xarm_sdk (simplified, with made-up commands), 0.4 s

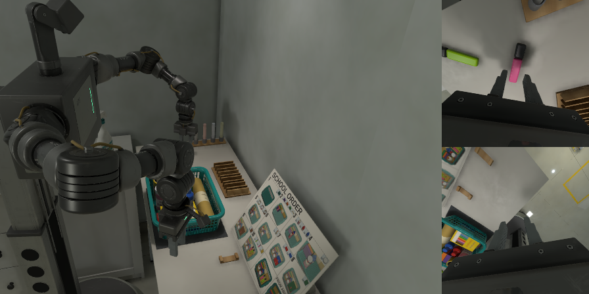R 428 -382 1103, 0 0 -100, -42 -91 0, 36. L 454 472 919, 0 -1 -100, 93 -36 1, 34. Base. Camera 452 -1072 1820, 10 86 -51, 100 -9 4
right.set_servo_cartesian([427.5, -381.8, 1103.1, -179.8, 0.1, -24.6])
right.set_gripper_position(279)
left.set_servo_cartesian([454.1, 471.8, 919.1, 179.7, 0.7, 69.2])
left.set_gripper_position(263)
base.move(0.0, 0.0, 0.0)

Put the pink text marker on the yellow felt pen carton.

right.set_servo_cartesian([427.5, -382.6, 1102.8, -179.8, 0.2, -24.6])
left.set_servo_cartesian([456.0, 478.5, 918.1, 180.2, 0.0, 70.1])
